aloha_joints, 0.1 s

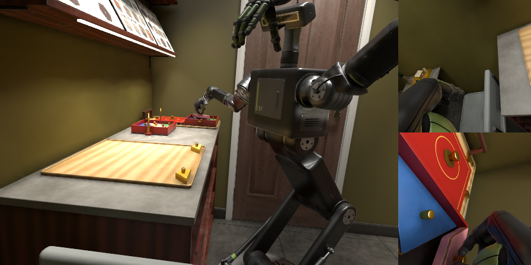R joints 136 121 -86 46 47 -53 -52, -18 -934 935, -34 -43 -84, 75 -67 4, 1, tips 16 35 124, 16 57 125, 7 45 62, -10 43 56, -22 41 51. L joints 7 130 38 113 122 -78 43, 340 253 1276, 0 0 -100, -100 0 0, 96, tips 15 12 123, 21 -106 124, 4 -106 125, -13 -107 122, -28 -104 102. Torso joints 404. Base. Camera 705 789 1196, -38 -90 -22, -93 38 4
[0.124, 2.270, 0.661, 1.976, 2.130, -1.363, 0.749, 1.00, 0.015, 0.012, 0.123, 0.021, -0.106, 0.124, 0.004, -0.106, 0.125, -0.013, -0.107, 0.122, -0.028, -0.104, 0.102, 2.378, 2.120, -1.499, 0.803, 0.813, -0.924, -0.912, 0.01, 0.016, 0.035, 0.124, 0.016, 0.057, 0.125, 0.007, 0.045, 0.062, -0.010, 0.043, 0.056, -0.022, 0.041, 0.051, 0.404, 0.000, 0.000, 0.000]

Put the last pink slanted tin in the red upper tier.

[0.125, 2.269, 0.661, 1.976, 2.130, -1.363, 0.749, 1.00, 0.015, 0.012, 0.123, 0.021, -0.106, 0.124, 0.004, -0.106, 0.125, -0.013, -0.107, 0.122, -0.028, -0.104, 0.102, 2.381, 2.124, -1.502, 0.809, 0.812, -0.924, -0.909, 0.01, 0.017, 0.047, 0.120, 0.018, 0.046, 0.121, 0.006, 0.045, 0.062, -0.011, 0.043, 0.056, -0.021, 0.041, 0.051, 0.404, 0.000, 0.000, 0.000]
